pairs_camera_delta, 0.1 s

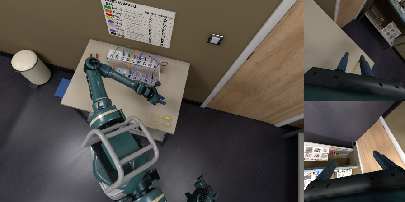R 341 488 1158, 60 -5 80, -47 -83 30, 110. L 76 -1 1311, 68 34 65, 21 76 -62, 34. Base. Camera 1344, 3 -35 -93

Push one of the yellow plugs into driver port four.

L: position x=+9 y=+24 z=+5 rotation rx=+5.0 ry=+3.3 rz=+6.4 | base forward=+0 left=+0 turn_left=+0.0
